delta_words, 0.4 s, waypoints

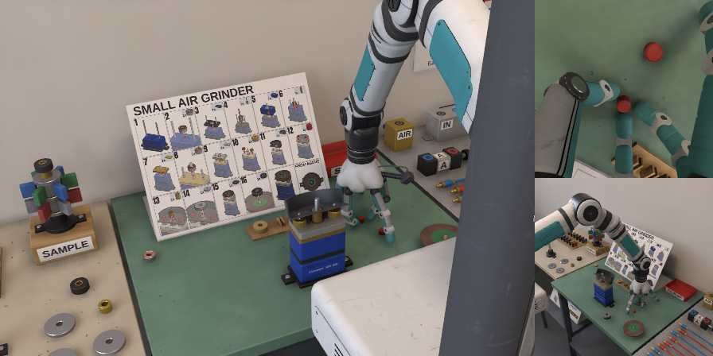R 170 761 1046, 3 100 -3, -98 2 -19, 24, tips 0 -21 146, 96 -31 141, 12 16 146, -11 16 145, -99 -32 141. Base. Camera 775, -3 53 85, 100 5 0

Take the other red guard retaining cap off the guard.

R up 8 away 1 open 9t500498501i516494488m501503501r496507502l488496490
